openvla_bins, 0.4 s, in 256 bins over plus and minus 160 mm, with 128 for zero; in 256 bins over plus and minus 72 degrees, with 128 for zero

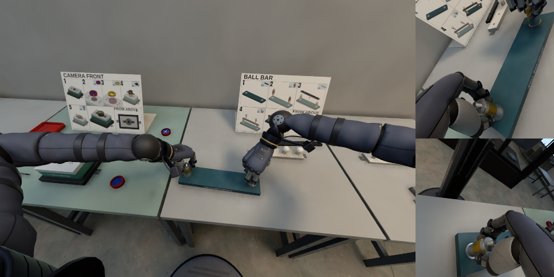R 174 144 550, 0 70 71, -69 52 -51, 17, tips 14 30 124, 24 63 125, 5 62 125, -10 40 58, -21 40 53. L -82 117 578, -1 70 71, -71 49 -50, 17, tips 15 -30 124, 24 -62 125, 6 -62 125, -10 -40 60, -21 -40 54. Camera 556, 0 -70 -71

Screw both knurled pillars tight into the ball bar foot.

128 128 128 127 166 166 6 127 123 132 128 130 130 129 131 130 128 129 126 128 128 127 127 128 128 128 166 166 7 128 127 127 128 129 128 128 129 128 128 127 126 127 127 126
